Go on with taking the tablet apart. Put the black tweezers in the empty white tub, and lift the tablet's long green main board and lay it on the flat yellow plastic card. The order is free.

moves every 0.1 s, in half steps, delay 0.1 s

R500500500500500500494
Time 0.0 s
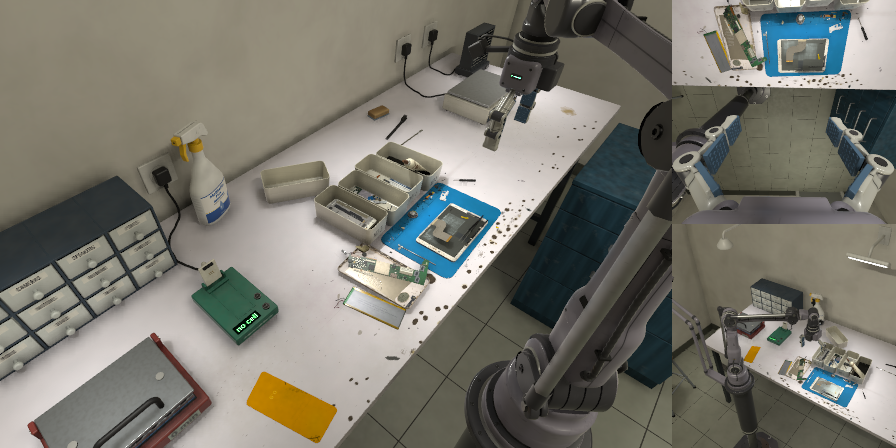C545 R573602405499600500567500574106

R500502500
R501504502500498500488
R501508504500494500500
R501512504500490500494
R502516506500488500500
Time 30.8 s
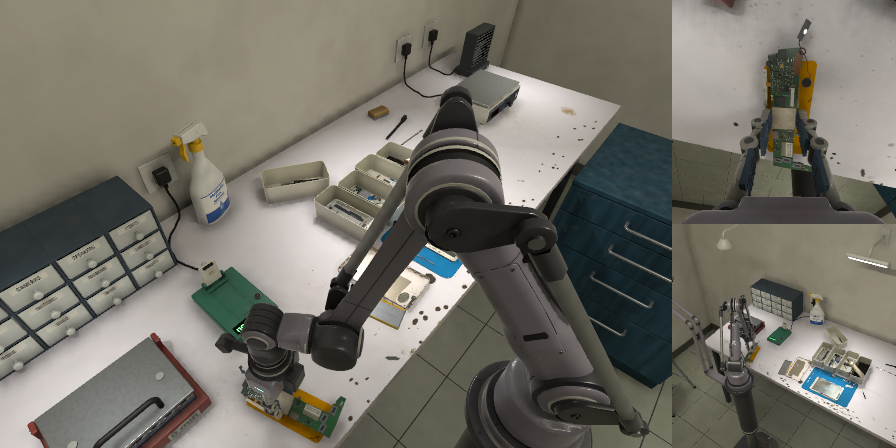C545 R474682321499600500543500590032

hold
R501502502
R502504503
R502506503
R502508503
R502510503
R502510503
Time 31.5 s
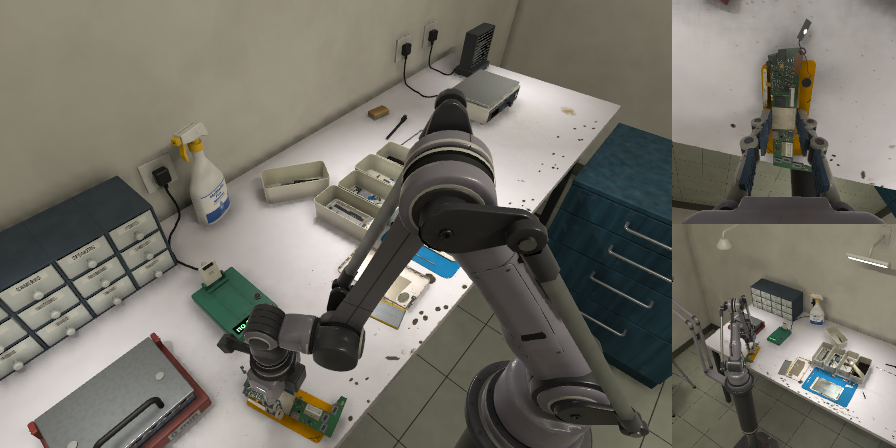C545 R474683322499600500543500590032

R501508502
R500506500
R500504500
R500504500
hold
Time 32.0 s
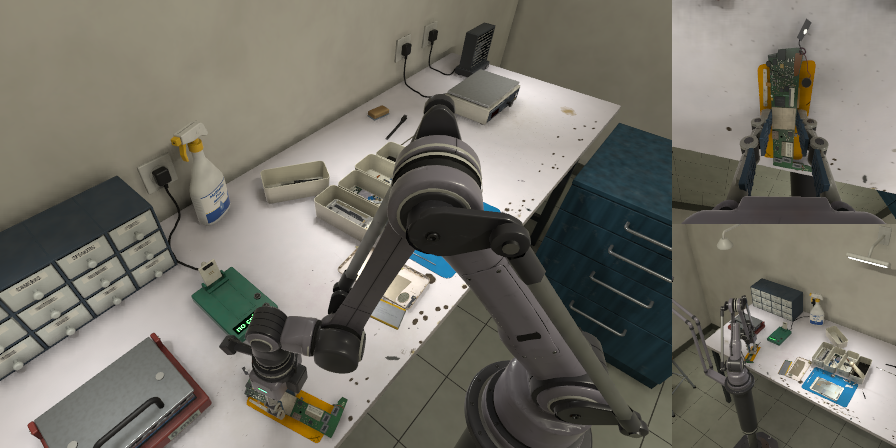C545 R474685322499600500543500590032

R500502500
R500504500
hold
R500500500
hold
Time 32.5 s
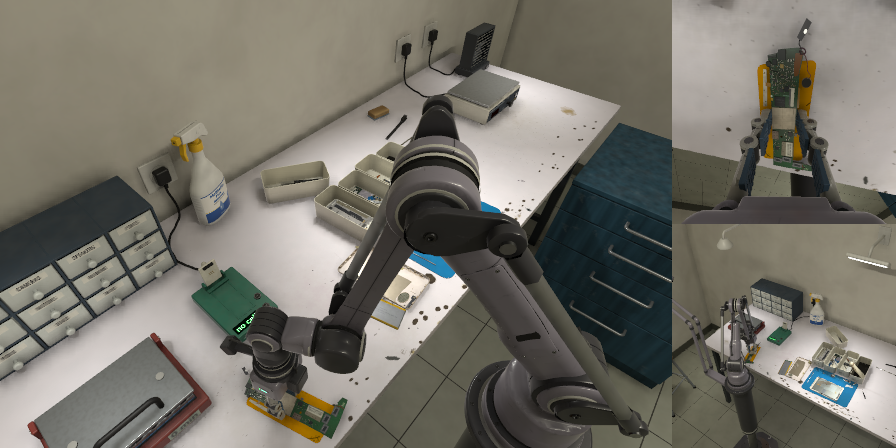C545 R474685322499600500543501590032

hold
hold
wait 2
R500500500500500500515
R500500500500500500505
hold
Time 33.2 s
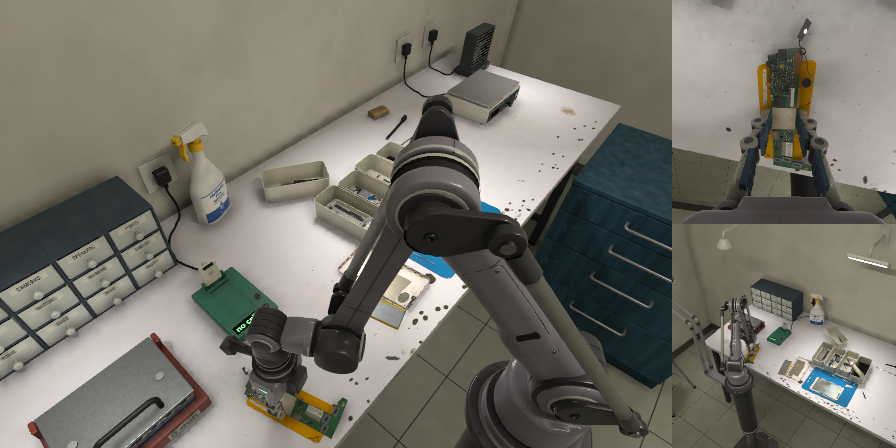C545 R474685322499600500543500590037

hold
R500500500500500500509
hold
hold
hold
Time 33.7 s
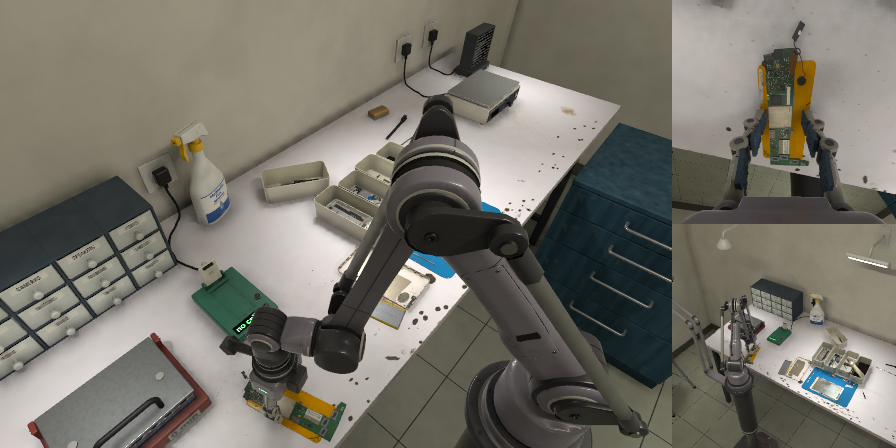C545 R474685322499600500543500590046

hold
R500494500
R500486500500500500506
R500476500
R500466500500500500522
R501456502
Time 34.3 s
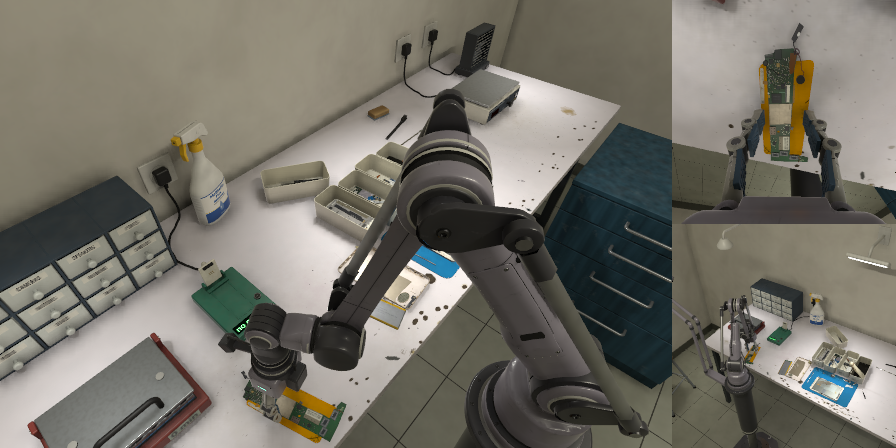C545 R474682322499600500543500590053

R501450502500500500517
R500444500
R500440500500500500519
R498440501
R497440502500500500505
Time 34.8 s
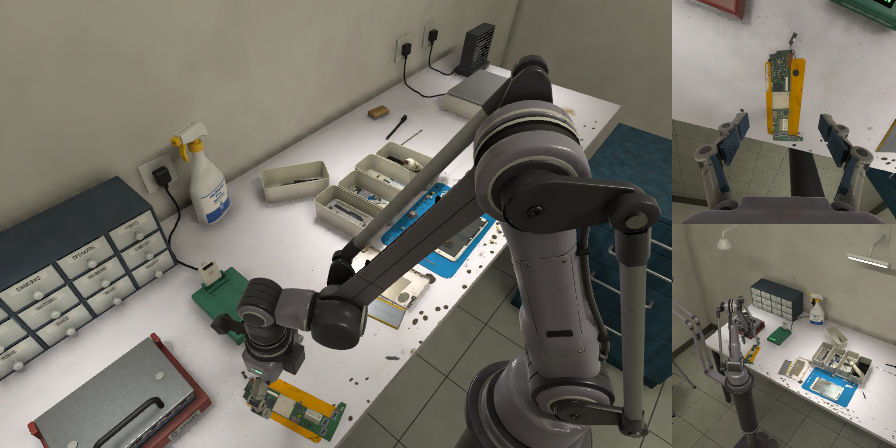C545 R474668322500600500543500590101

R498442501
R501448502
R500454500
R500462500
R500472500
